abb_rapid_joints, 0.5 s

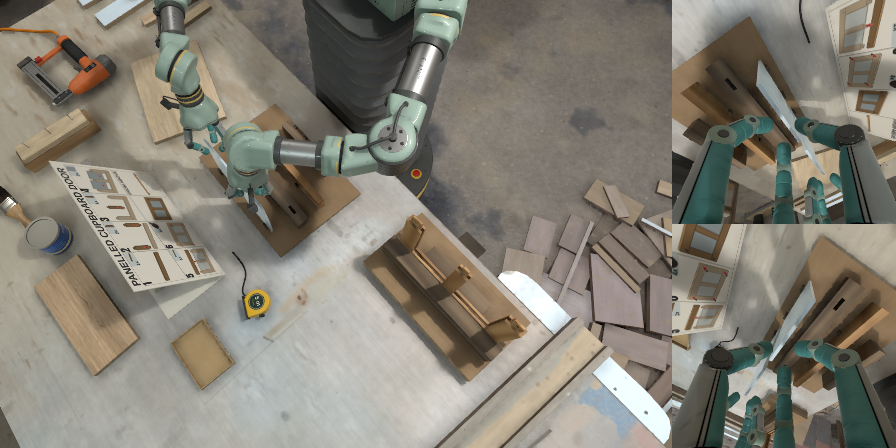R joints 82 13 -88 74 -124 89 35, 593 9 217, 11 20 -97, -99 2 -11, 29, tips 0 -23 146, 20 11 146, -19 12 147. L joints 78 34 -82 83 -124 91 21, 594 163 212, 12 -21 -97, 99 2 11, 29, tips 0 23 146, 19 -11 146, -19 -11 146. Torso joints 487. Base. Camera 678 664 1157, -19 -28 -94, -77 64 -4
T_ROB_R: MoveAbsJ [81.9,12.9,-87.5,74.1,-124.3,89.0,35.2], vmax, fine, tool0;
T_ROB_R: g_MoveTo 29.3;
T_ROB_R: Set_thumb [0.0,-23.0,146.3];
T_ROB_R: Set_index [19.5,11.0,146.5];
T_ROB_R: Set_middle [-19.5,11.6,146.6];
T_ROB_L: MoveAbsJ [78.2,34.4,-82.3,83.2,-123.7,90.9,21.3], vmax, fine, tool0;
T_ROB_L: g_MoveTo 28.9;
T_ROB_L: Set_thumb [0.0,22.6,146.2];
T_ROB_L: Set_index [19.4,-11.3,146.2];
T_ROB_L: Set_middle [-19.3,-11.3,146.0];
Set_torso [486.8];
Set_base [0.0,0.0,0.0];

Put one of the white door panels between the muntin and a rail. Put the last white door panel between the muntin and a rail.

T_ROB_R: MoveAbsJ [77.0,12.1,-88.4,70.7,-125.8,84.4,34.8], vmax, fine, tool0;
T_ROB_R: g_MoveTo 29.4;
T_ROB_R: Set_thumb [0.0,-22.5,147.0];
T_ROB_R: Set_index [19.8,11.1,146.6];
T_ROB_R: Set_middle [-19.7,11.8,146.8];
T_ROB_L: MoveAbsJ [74.2,32.5,-82.8,80.4,-125.2,86.7,21.6], vmax, fine, tool0;
T_ROB_L: g_MoveTo 29.5;
T_ROB_L: Set_thumb [0.0,22.7,146.1];
T_ROB_L: Set_index [19.7,-11.5,146.4];
T_ROB_L: Set_middle [-19.5,-11.6,146.1];
